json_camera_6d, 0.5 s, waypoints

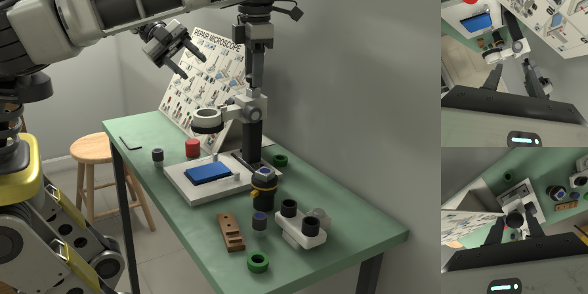R 72 -151 878, 1 89 45, 20 44 -88, 45. L -67 -194 960, 67 64 -39, 72 -69 10, 50. Base. Camera 484, -1 -90 -44
{"right": {"position": [0.072, -0.151, 0.878], "rotation": [0.980, -0.102, 0.173, 0.201, 0.437, -0.877], "gripper": 0.045}, "left": {"position": [-0.067, -0.194, 0.960], "rotation": [0.204, 0.343, 0.917, 0.718, -0.689, 0.098], "gripper": 0.050}, "base": [0.000, 0.000, 0.000]}

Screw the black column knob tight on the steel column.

{"right": {"position": [0.071, -0.151, 0.878], "rotation": [0.349, -0.424, 0.836, 0.937, 0.147, -0.317], "gripper": 0.045}, "left": {"position": [-0.067, -0.193, 0.960], "rotation": [0.203, 0.343, 0.917, 0.718, -0.689, 0.098], "gripper": 0.050}, "base": [0.000, 0.000, 0.000]}
